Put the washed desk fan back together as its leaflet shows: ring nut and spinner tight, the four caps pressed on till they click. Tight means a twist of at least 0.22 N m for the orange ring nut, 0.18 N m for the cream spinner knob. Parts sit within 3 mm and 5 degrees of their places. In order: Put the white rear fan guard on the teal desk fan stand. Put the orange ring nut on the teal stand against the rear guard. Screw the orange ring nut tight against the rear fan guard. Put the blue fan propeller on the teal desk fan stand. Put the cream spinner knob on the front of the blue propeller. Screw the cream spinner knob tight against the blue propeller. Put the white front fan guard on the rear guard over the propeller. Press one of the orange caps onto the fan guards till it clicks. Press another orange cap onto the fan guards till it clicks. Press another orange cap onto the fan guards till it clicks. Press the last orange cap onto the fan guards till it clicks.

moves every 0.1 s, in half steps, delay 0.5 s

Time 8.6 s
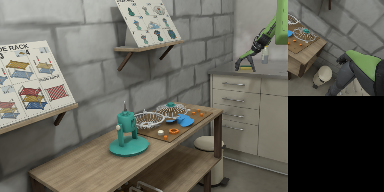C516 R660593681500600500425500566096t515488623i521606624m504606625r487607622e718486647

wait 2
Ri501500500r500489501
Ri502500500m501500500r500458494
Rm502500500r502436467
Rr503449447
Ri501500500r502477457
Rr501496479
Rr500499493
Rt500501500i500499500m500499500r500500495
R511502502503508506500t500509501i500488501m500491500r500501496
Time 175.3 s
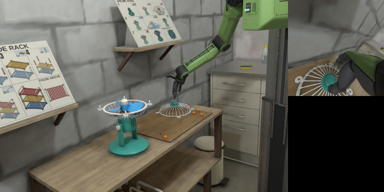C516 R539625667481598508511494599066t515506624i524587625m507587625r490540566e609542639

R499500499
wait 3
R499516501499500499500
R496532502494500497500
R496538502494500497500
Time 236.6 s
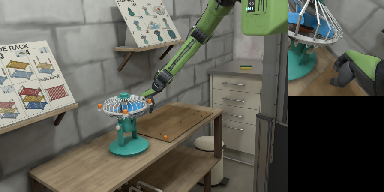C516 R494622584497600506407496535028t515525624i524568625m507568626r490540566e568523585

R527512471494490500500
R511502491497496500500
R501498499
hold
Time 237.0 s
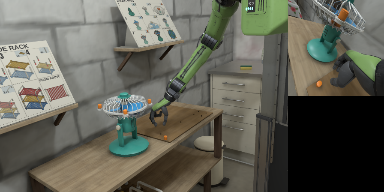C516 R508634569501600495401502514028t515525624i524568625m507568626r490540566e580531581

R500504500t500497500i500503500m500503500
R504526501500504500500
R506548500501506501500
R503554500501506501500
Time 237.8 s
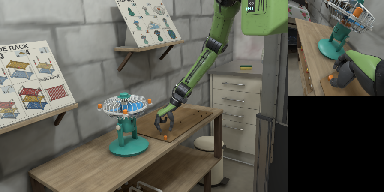C516 R515641562500600490400501506033t515523625i524571626m507571626r490540566e585536577

hold
Rt500505500i500495500m500495500
R500500500t500513500i500487500m500487500
Rt500513500i500487500m500487500
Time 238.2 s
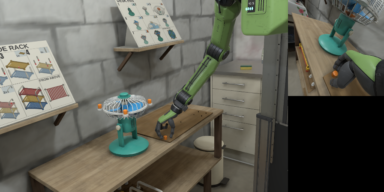C516 R515649562500600491400500509034t515522625i524571626m507571626r490540566e584544569

R500500500t500504499i499498499m500498499
Rt501508498i499496499m499496498r500500499
Rt501513496i499494498m499495497r500500497
Rt501514496i499492498m500492498
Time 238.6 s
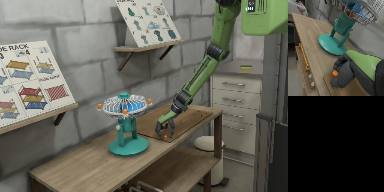C516 R515649562500600491400500509029t515525625i524569626m507569626r490540566e584544569

Rm500494498r500500497
Ri498493498m500493498r500500497
Rt501513496
R500498500r500500497
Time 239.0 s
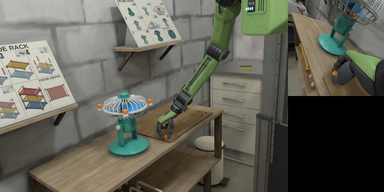C516 R515649562500600491400500509011t515534624i524561625m506560625r490540565e584544569

R500492500
R500484500500498500500r500501497
R500472500
R500462500500496500500
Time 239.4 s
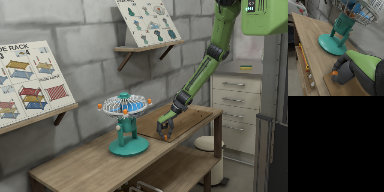C516 R515649562500600491400500509009t515535624i524559625m506559625r490540562e584544569

R500456500499496499500r500501499
R501458501499496499500
R501474499
R501490499500498500500r500501499
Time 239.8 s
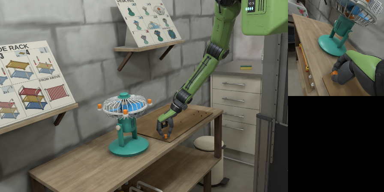C516 R515646562500600491400501508009t515535624i523559626m506559625r490541558e585542570

hold
hold
R481488518501514499500
R462472535501530496500
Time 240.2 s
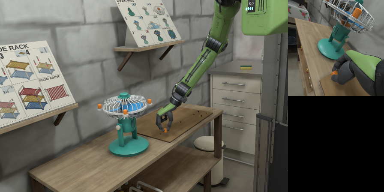C516 R515638562501600490400502506009t515535624i523559626m506559625r490542557e585535578

R447458549503544497500
R441452557503550500500
R437446559504554504500
R440446559507554510500
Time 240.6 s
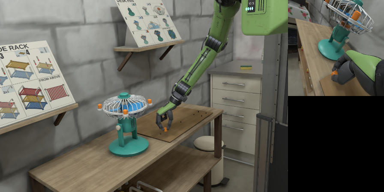C516 R514637562501600490400502506009t515535624i523559626m506559625r490543556e585534579

R440444556510556512500
R443446553510554515500
R444448549512554517500
R445452547515554516500
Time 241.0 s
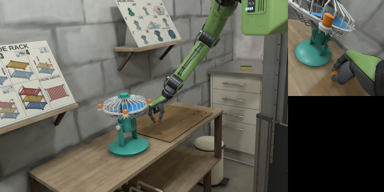C516 R503628574499600492407502538009t515535624i523559625m506559625r490543556e577528583

R448454542515556516500
R450456536513556515500
R452458529512556511500t500512496m500494497
R454460520509558508500
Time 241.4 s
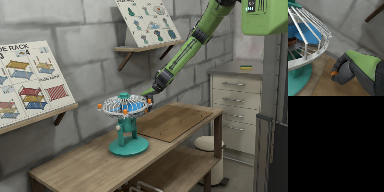C516 R491617586488599501430491571009t515535624i523559625m506559625r490543556e569524585

R458462510503558506500
R462462503499558504500
R466462493496558502500
R470460486492558500500
